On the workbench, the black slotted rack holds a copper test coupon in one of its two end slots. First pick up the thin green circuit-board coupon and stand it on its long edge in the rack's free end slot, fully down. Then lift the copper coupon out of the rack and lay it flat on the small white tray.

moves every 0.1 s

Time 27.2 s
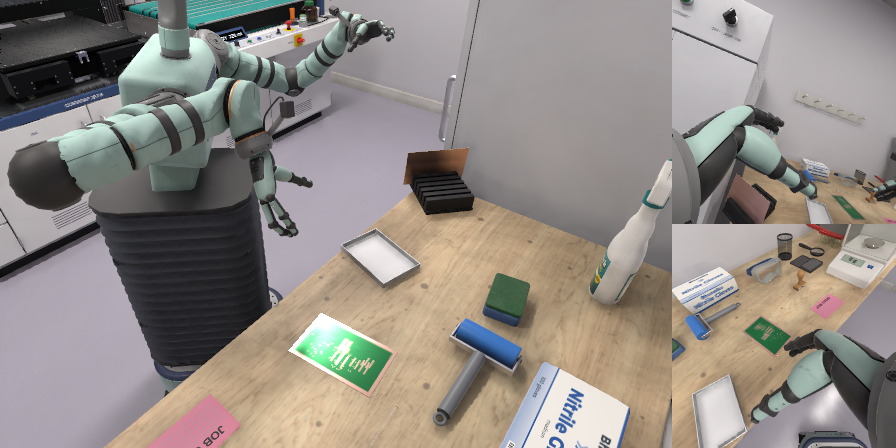C539 R484613406567573514474541412081t513490603i518589604m503589605e402579378 L521579531478520405414541529080t513510603i518411604m503411605e465631607

R499498501 L499499501
R498496501 L498496501
R498491500e502498498 L497491501e498489503
R498485500500500499500e502493497 L497484500500500499500e495480504
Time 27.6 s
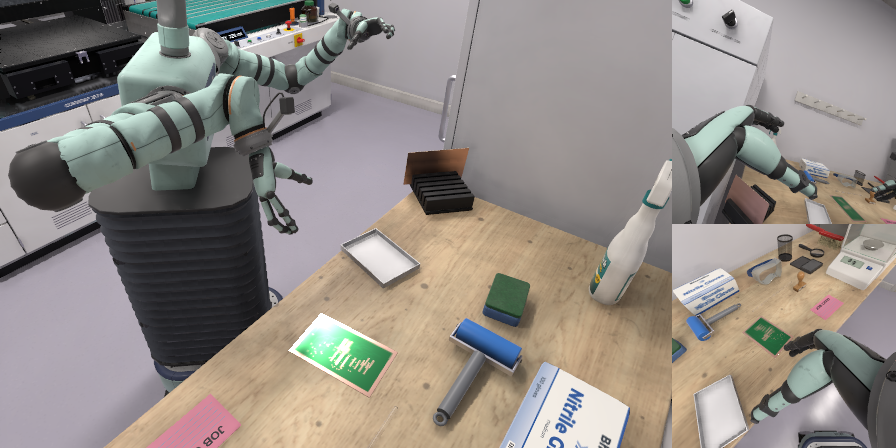C539 R484610406567573514474541412081t513490603i518589604m503589605e402579378 L521576531478520405414542529080t513510603i518411604m503411605e465629608

R497480501e503484497 L497479500e494474502
R497476501e504480498 L497476501e495472500
R498472501e505479498 L498472501e497470500
R499473501e504480499 L499474501e497472499
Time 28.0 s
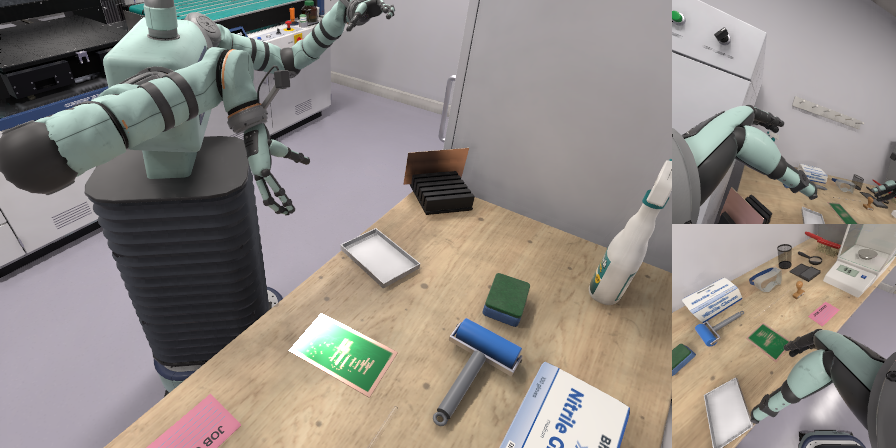C539 R483599406567572514474541412081t513490603i518589604m503589605e403571377 L520565531478520405414542529080t513510603i518411604m503411605e463616609

R500478501e503480499 L500478501e496476498
R500479501e502479499 L500479501e496477498
R499478501e502479499 L499479501e496477498
R498478501e502479499 L499479501e496477498
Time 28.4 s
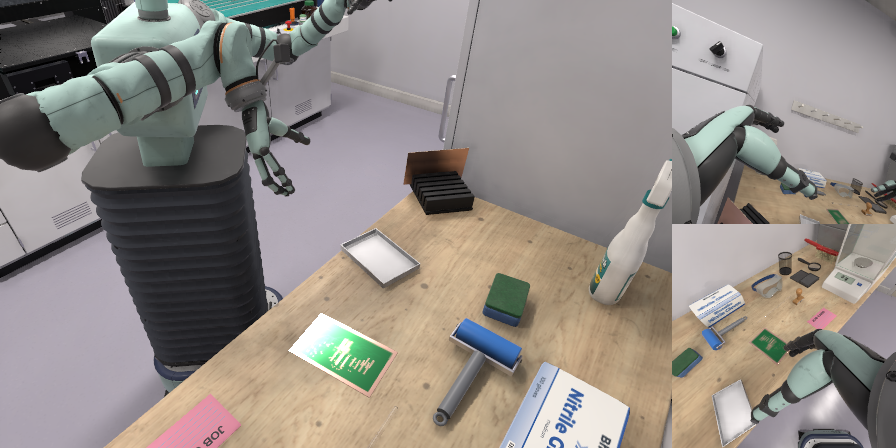C539 R484590406567573514474541412081t513490603i518589604m503589605e404562376 L520555531478520405414542529080t513510603i518411604m503411605e461605608

R499479501e501479499 L499480501e496478498
R499479501e502479500 L499480501e497479498
R499479501e502481500 L499480501e497479498
R499479501e502481499 L499480501e497479498
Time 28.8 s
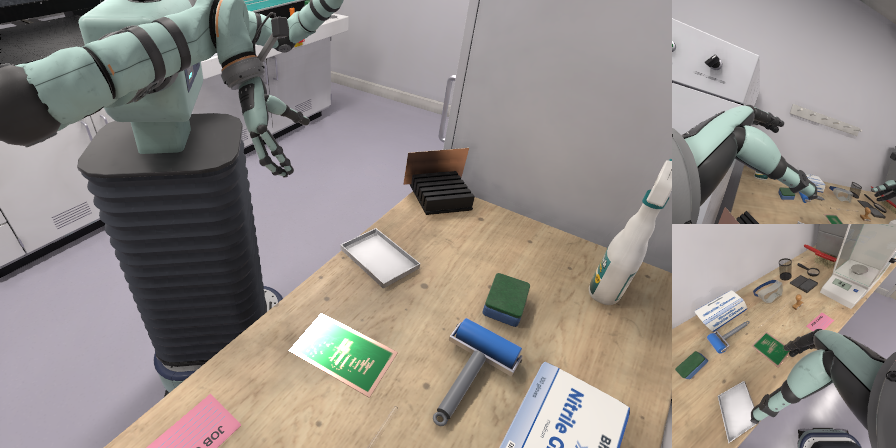C539 R484581406567573514474541412081t513490603i518589604m503589605e405553376 L520547531478520405414542529080t513510603i518411604m503411605e460595607

R499478501e502479500 L499479501e498478498
R499480501e501480500 L499480501e498479498
R499481501e502482499 L499481501e498480498
R499482501e502482499 L499482501e497481498
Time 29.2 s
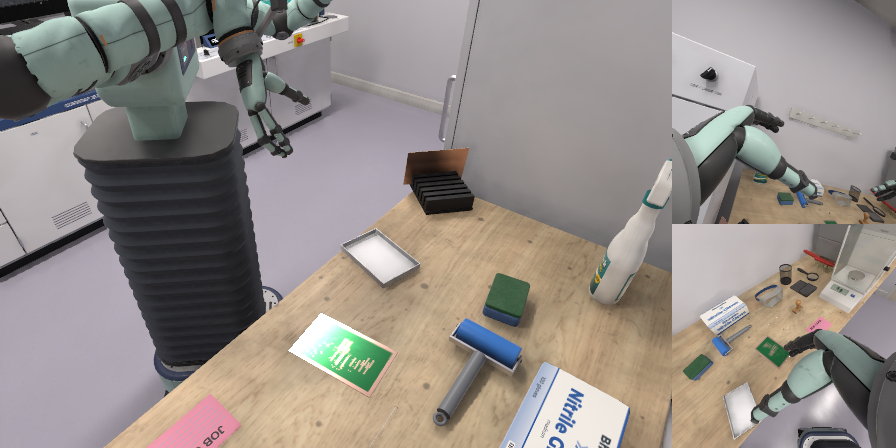C539 R484573406567573514474541412081t513490603i518589604m503589605e405545376 L521538531478520405414542529080t513510603i518411604m503411605e459586607

R499486500e501483499 L499486501e497484498
R499492500e502491499 L500493501e498491499
R499496501500500501500e503498500 L500498501500500501500
Re502501500 L499499501
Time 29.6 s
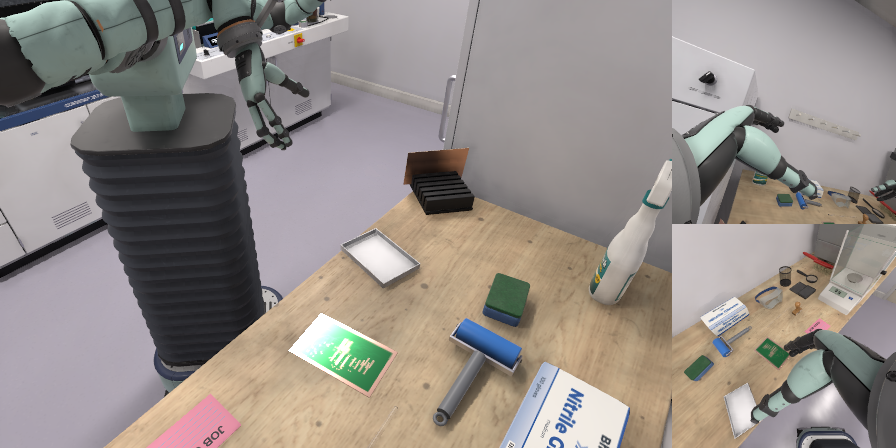C539 R484571406567573514474541412081t513490603i518589604m503589605e406540375 L521537531478520405414541529080t513510603i518411604m503411605e458581606

hold
hold
hold
R499497500501501498500
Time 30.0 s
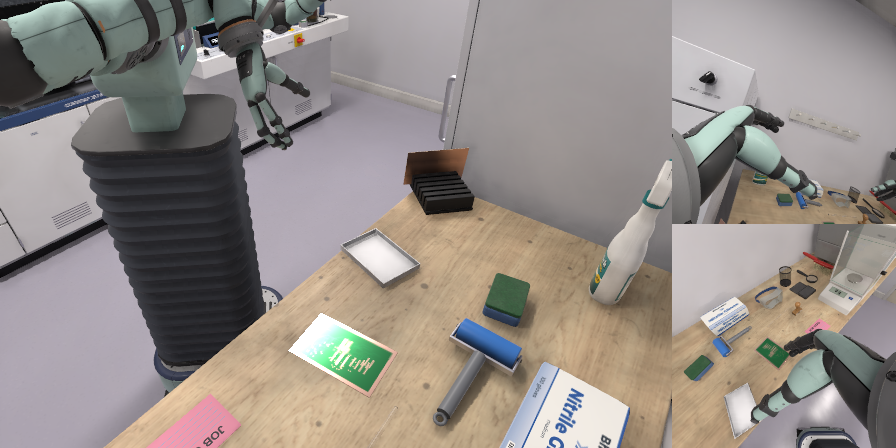C539 R484571406567573514474541413081t513490603i518589604m503589605e406541375 L521536531478520405413541529080t513510603i518411604m503411605e458581606

R504495494507508494500
R513492483517520486500
R522489468530534477500e492525497
R529488450543547469500e492538497
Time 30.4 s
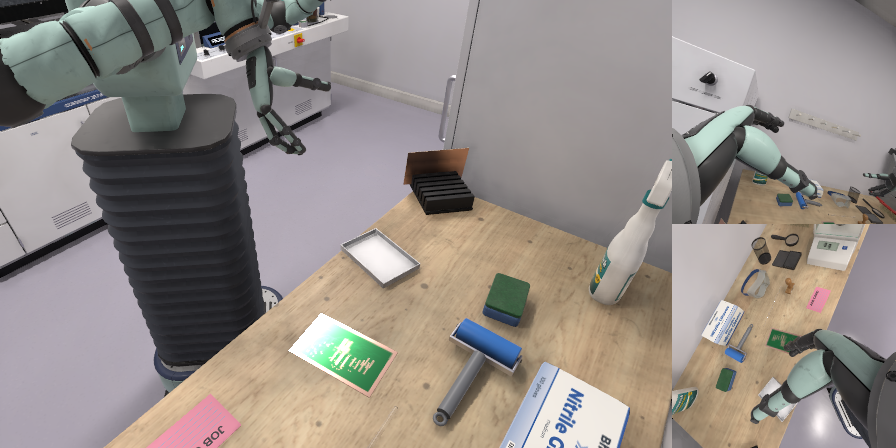C539 R493566395587548504461575447081t513490603i518589604m503590605e403547375 L521536531478520405414541529080t513510603i518411604m503411605e458581606

R532493433556558463500e494549500
R531506420566565460500e498560504
R529526414572567460500e506567510
R529551419577566462500
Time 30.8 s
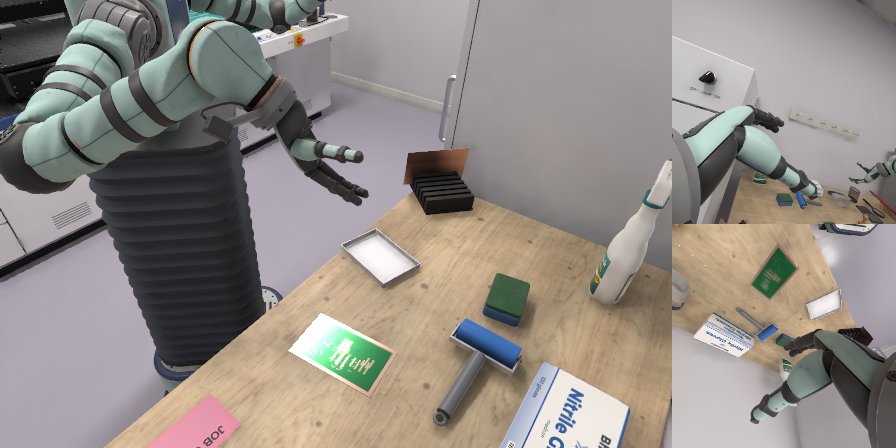C539 R507573357580521444520579559081t513490603i518589604m503590605e403571376 L521536531478520405413541529080t513510603i518411604m503411605e458581606

R532574437578562465500
R537591463575555470500e534564533
R541596491568546475500e538553537
R542591514558538479500e539543539
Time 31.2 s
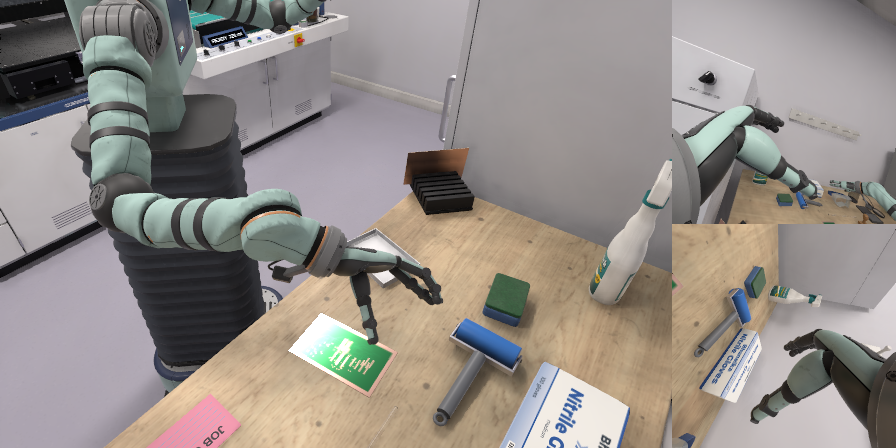C539 R523615343547566441586482548081t513490603i518589604m503590605e418597389 L521536531478520405413541529080t513510603i518411604m503411605e458581606

R540577530547529484500e536532538
R534558536536520488500e531522532
R524537531524513492500e522513524
R512518519512507495500e512506514
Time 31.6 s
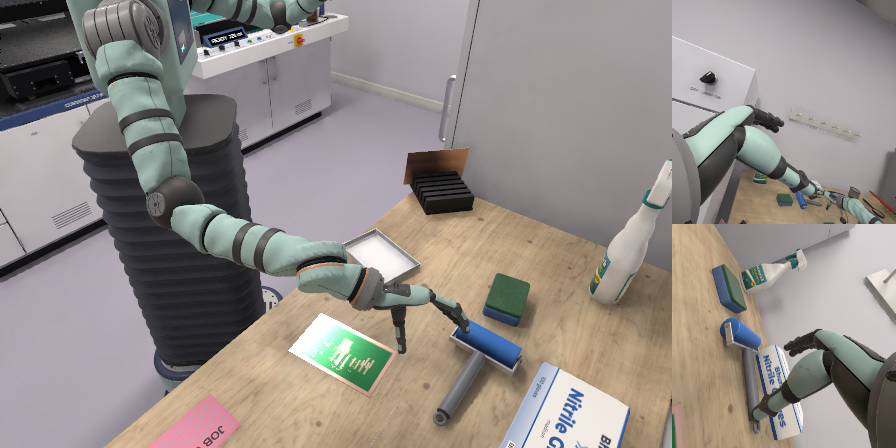C539 R537639356545582464589454507081t513490603i518589604m503590605e431608402 L521536531478520405413541529080t513510603i518411604m503411605e458581607

R503505508504502498500e504502505
hold
R499498501500500500500
hold
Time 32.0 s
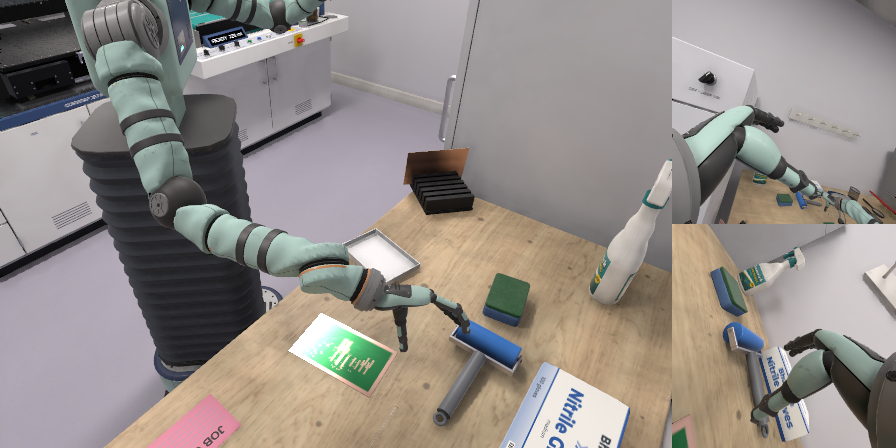C539 R537640357546582466588453506081t513490603i518589604m503590605e432608404 L521536531478520405414541529080t513510603i518411604m503411605e458581607

R499500501
R499510501
R499519501
R499521501
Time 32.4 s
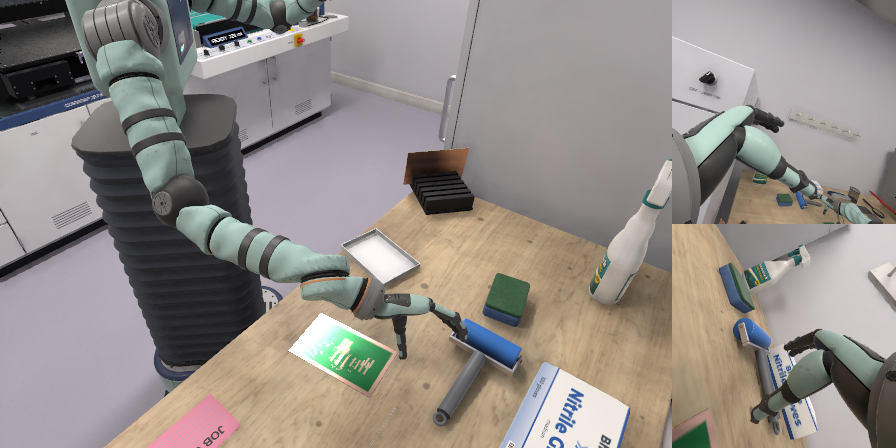C539 R537646358546582466588453506081t513490603i518589604m503590605e433608404 L521536531478520405414541529080t513510603i518411604m503411605e458581606

R499520501
R498514501
R496508502
R492503505
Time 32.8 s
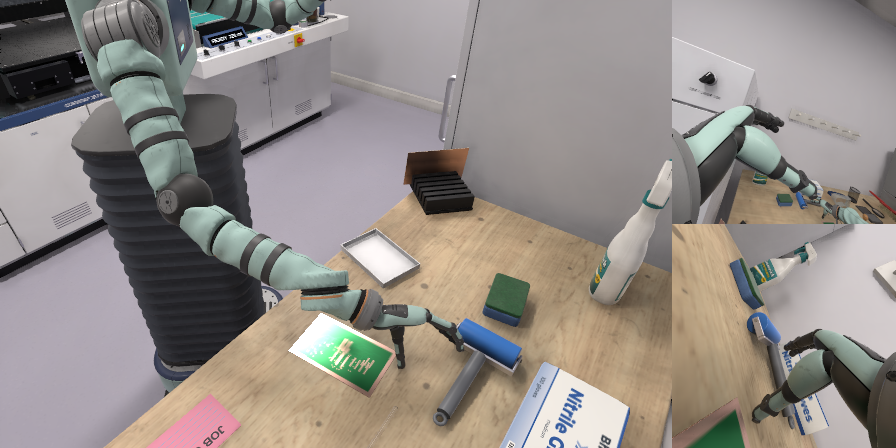C539 R536651358546582465588453506081t511492604i518589604m503590605e435608405 L521536531478520405414541529080t513510603i518411604m503411605e458581606

R488503508
R486502512t504496499
R483501515t505495499
R481500517t507493498
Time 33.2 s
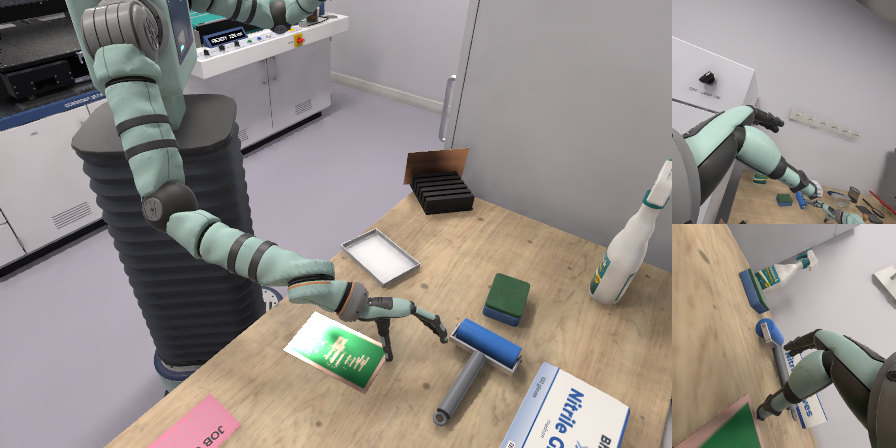C539 R531652363545582465588454506081t508494604i518589604m503590605e427613407 L521536531478520405414541529080t513510603i518411604m503411605e458581606

R480500517t508492498
R479501517t509492498
R479501516t508492498
R479501515t509492498
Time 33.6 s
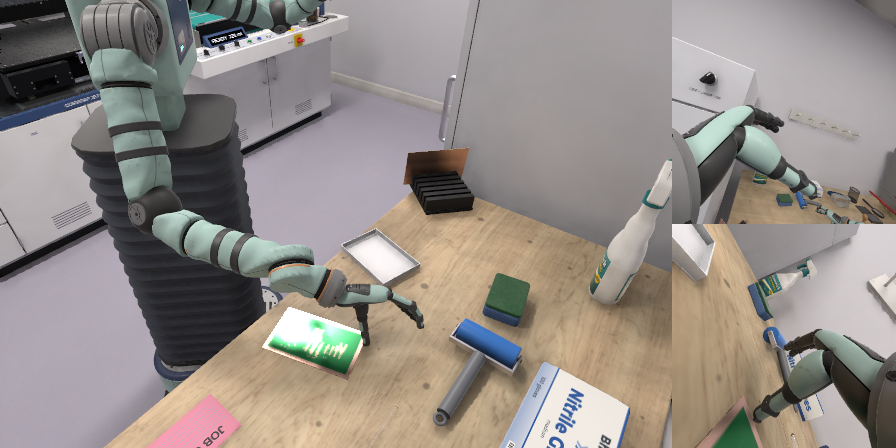C539 R522651370545582465588454506081t511491603i518589604m503590605e417619412 L521536531478520405414541529080t513510603i518411604m503411605e458581606

R479502514
R478502513t509493498
R478502512
R478502512
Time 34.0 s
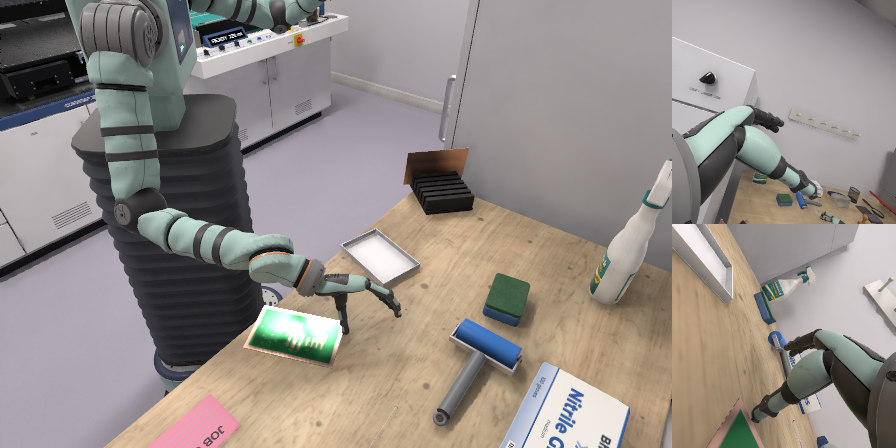C539 R513651376545582465588454506081t512490603i518589604m503590605e408623418 L521536531478520405414541529080t513510603i518411604m503411605e458581606

R477502511
R477503511t508493497
R477503510
R476503509
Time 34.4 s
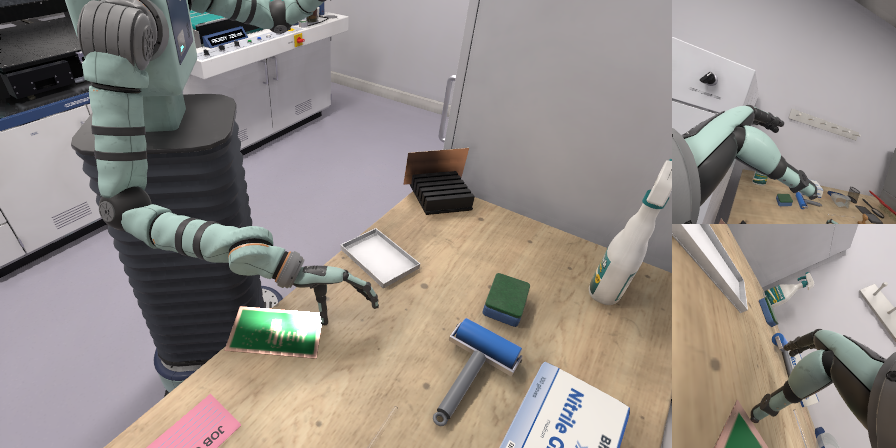C539 R504651381545582465589454506081t514490603i518589604m503590605e399624422 L521536531478520405414541529080t513510603i518411604m503411605e458581606

R478501508t509492497e480501511
R486498505t507492497
R494493502
R498485500t503496498
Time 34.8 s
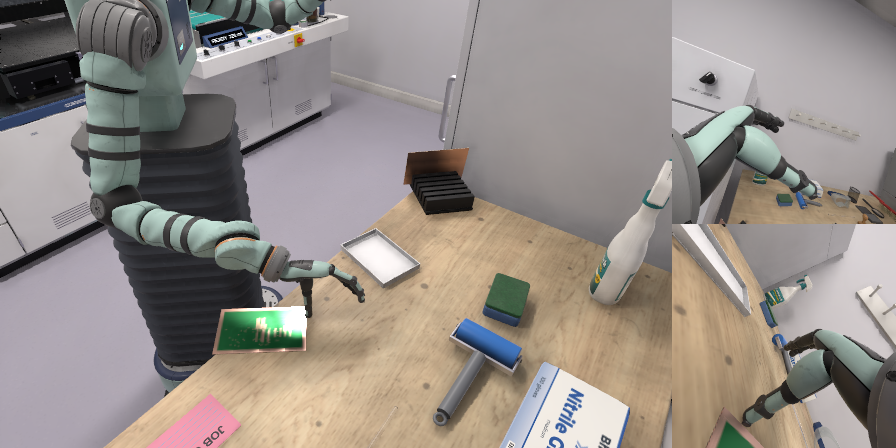C539 R499649382545582466588454506081t520483601i518589604m503590605e393625425 L521536531478520405414541529080t513510603i518411604m503411605e458581606

R500477500t496502501
R499475500t493506502
R499479501t494506502
R499488501
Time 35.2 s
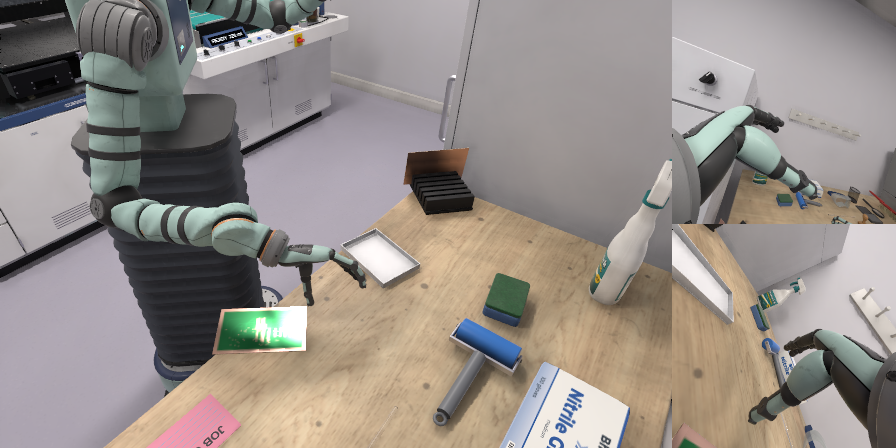C539 R500641383546582466588453506081t514489603i518589604m503590605e393624425 L521536531478520405414541529080t513510603i518411604m503411605e458581606

hold
hold
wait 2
R498498500
R498497500
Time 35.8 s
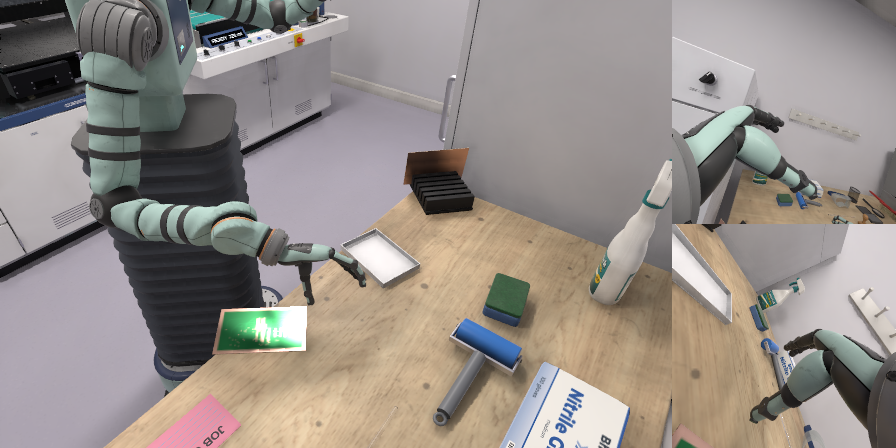C539 R499640382546582466588453506081t513489603i518589604m503590605e393624425 L521536531478520405414541529080t513510603i518411604m503411605e458581606

hold
hold
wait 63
R495498502495498503500t499510502i500496501m500495500
R491498504490495506500t499516502i500490501m500490500
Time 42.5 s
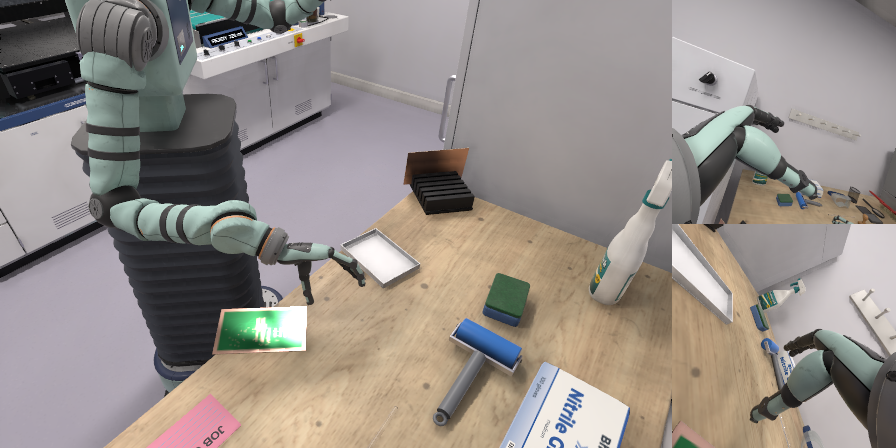C539 R499640383544582464589455508081t513491603i518588605m503588605e393624424 L521536531478520405414541529080t513510603i518411604m503411605e458581606

R490499504488493508500t500516501i500487501m500488500
R489499504488492509500t500512500i500488500m500488500
R489499504487492509500t500511500i500489500m500488500e492496494
R489499505487493509500t500512500i500489500m500488500e493497496
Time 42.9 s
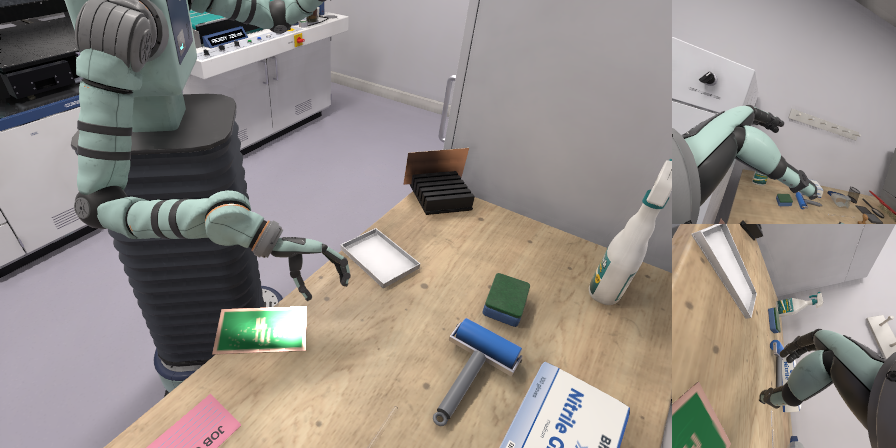C539 R494640384539579453592471526051t513509605i518572606m504573605e388622421 L521536531478520405414541529080t513510603i518411604m503411605e458581606

R489499505487493509500t500507500i500489500m500488500e492495493
R489499504487492510500t500504500i500495500m500495500e492494492
R489499504487492510500t500502500i500496500m500495500e493494492
R489499504487493509500t500507499i500495499m500498500e492494492
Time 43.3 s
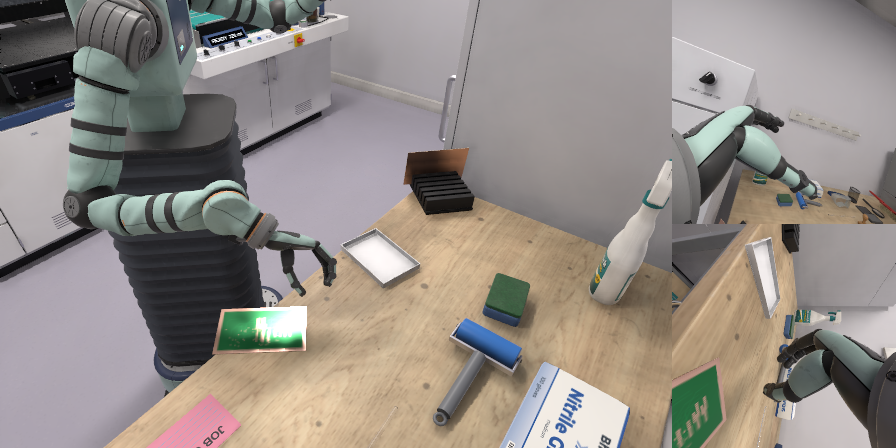C539 R489640385533574441591491541034t513517605i518563606m504563605e385620418 L521536531478520405414541529080t513510603i518411604m503411605e458581606

R488500505488493509500t500501500i500498500m500498500e492494493
R489500504487493509500
R489500504487493509500t500498500i500501500
R489499504488492509500
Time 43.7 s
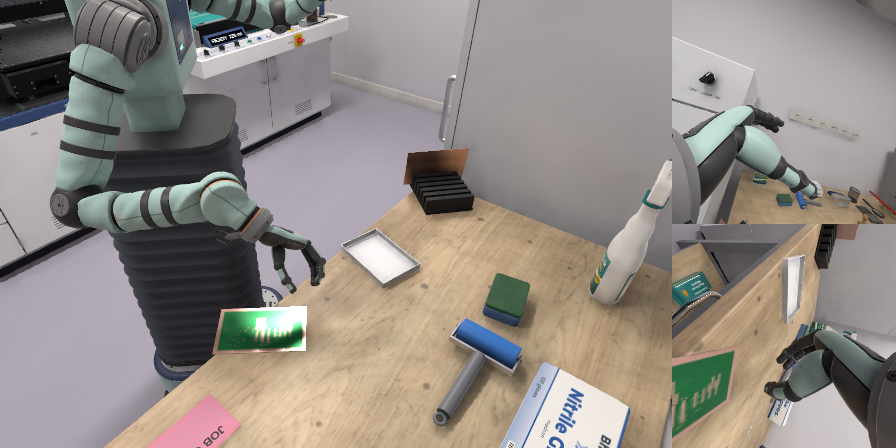C539 R485641387530565431586513550030t513518605i518560605m504561605e381617415 L521536531478520405414541529080t513510603i518411604m503411605e458581606

R488499504487492509500
R488500504487493509500
R488500504487493509500
R488500504487493509500
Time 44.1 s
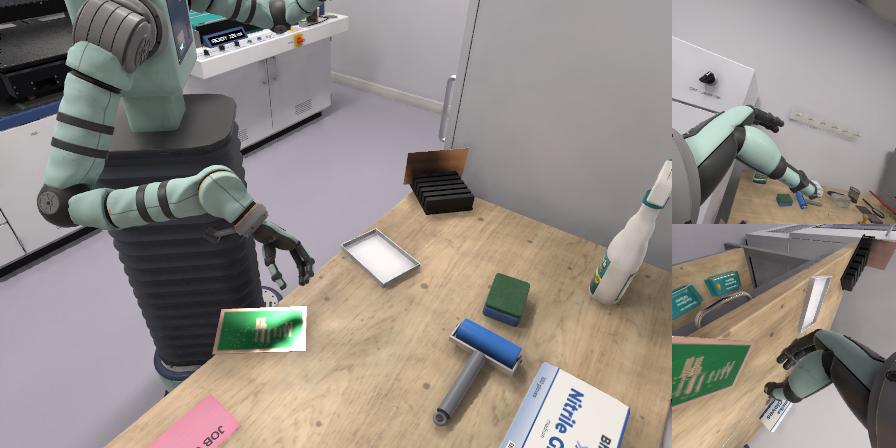C539 R480641388531555422576535555030t513518604i518561605m504561605e378614413 L521536531478520405414541529080t513510603i518411604m503411605e458581606

R488500504487493509500
R488500504487493509500
R489500504487492510500
R489500504488492510500
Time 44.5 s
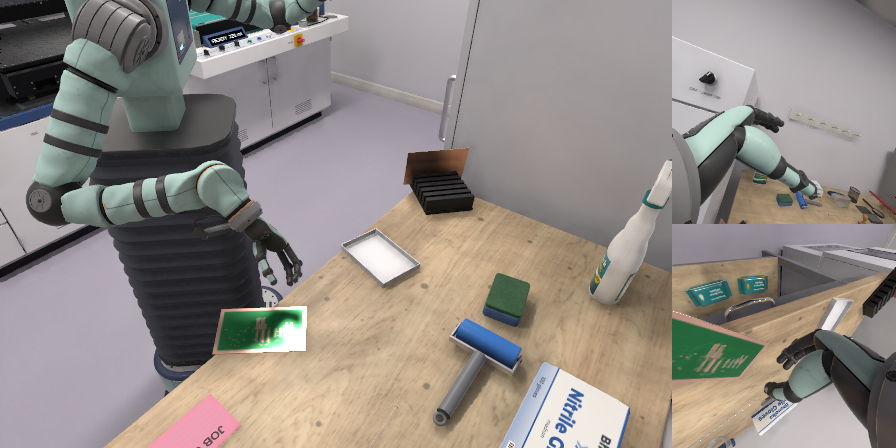C539 R475641390533543416563557553030t513518604i518561605m504561605e376612411 L521536531478520405414541529080t513510603i518411604m503411605e458581606

R488500504488493509500
R487501504487493509500
R488501503487493509500
R488500503487493509500
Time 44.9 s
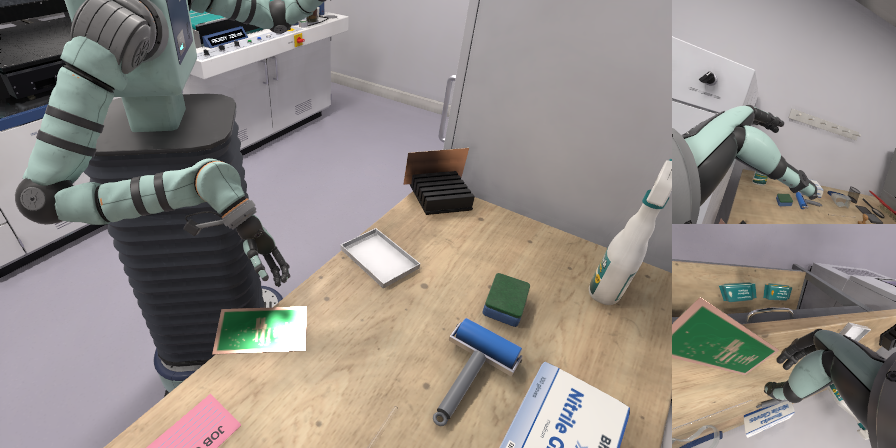C539 R470642391537531413548575547030t513518604i518561605m504561605e374609409 L521536531478520405414541529080t513510603i518411604m503411605e458581606

R488500504487493509500e494497500
R488501504487493509500e494497500
R488501503487493509500e495496498
R488501503487492509500e495495497
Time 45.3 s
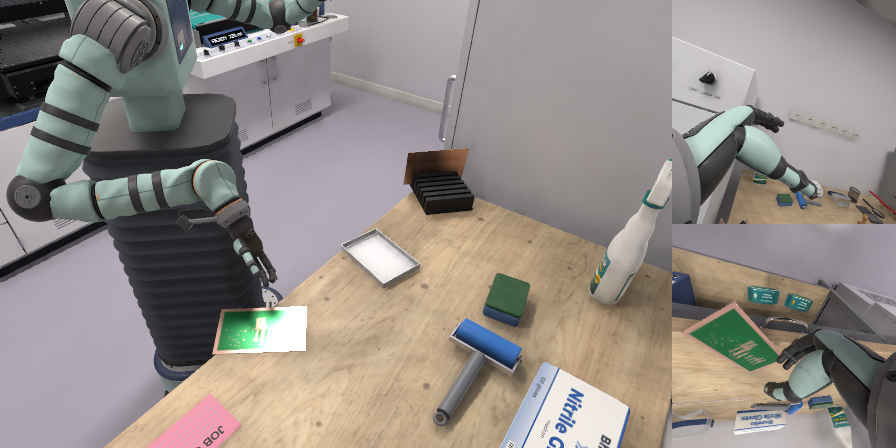C539 R466642393544519412531589534030t513518604i518561605m504561605e371608408 L521536531478520405414541529080t513510603i518411604m503411605e458581606

R488501503487492509500
R488501503487493509500
R487501503487493509500
R488503503487493509500
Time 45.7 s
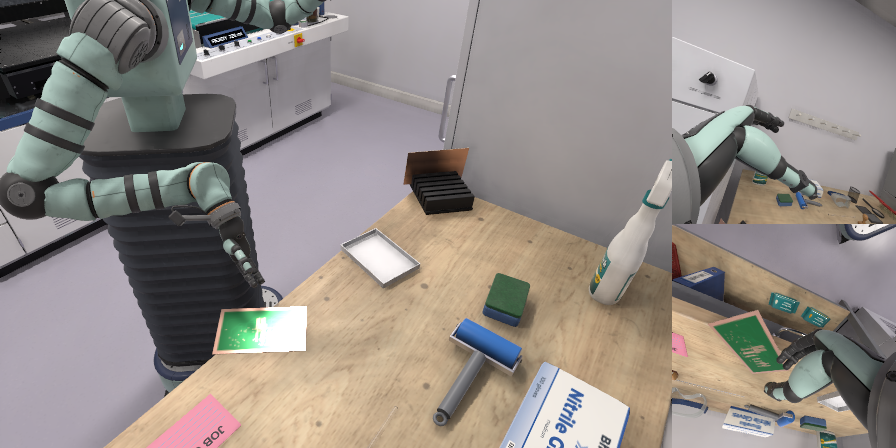C539 R461643394552508415514597518030t513518604i518561605m504561605e369605407 L521536531478520405414541529080t513510603i518411604m503411605e458581606

R488509503487493509500
R489515503488493508500
R491523502492495506500
R494529501495498504500
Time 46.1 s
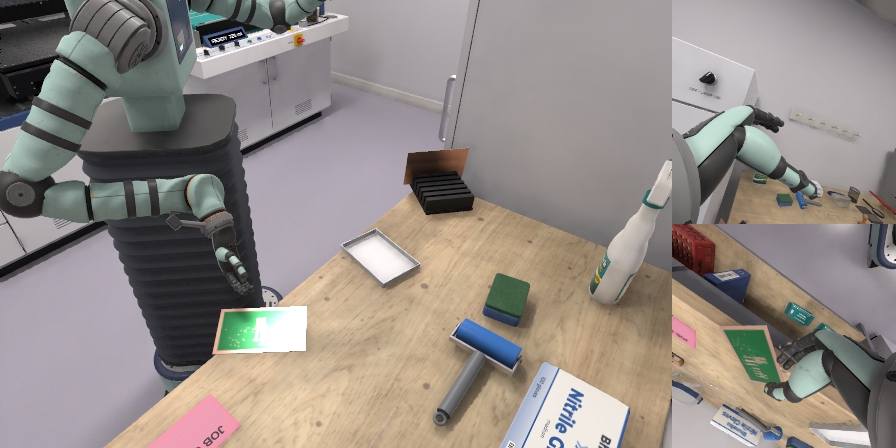C539 R457650396560501420502600502030t513518604i518561605m504561605e369604406 L521536531478520405414541529080t513510603i518411604m503411605e458581606

R497527500498499502500
R499521500
R499510500
R499502501
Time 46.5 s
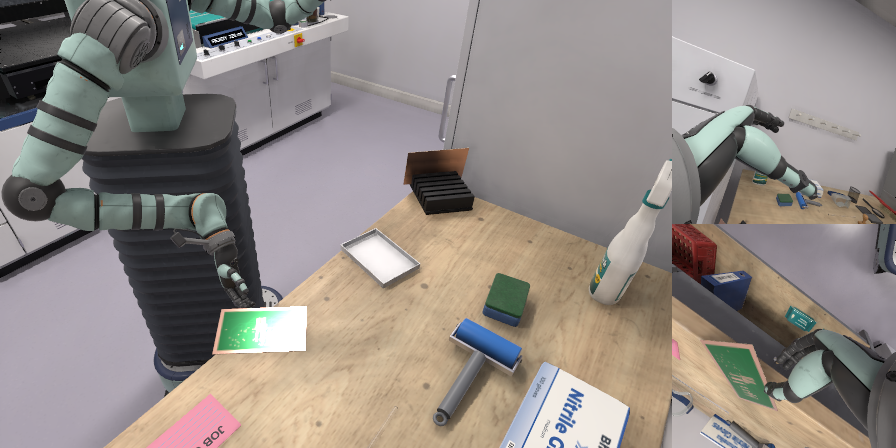C539 R456660395561500421500600500030t513518604i518561605m504561605e371607407 L521536531478520405414541529080t513510603i518411604m503411605e458581606

hold
hold
R502498493
R505498486
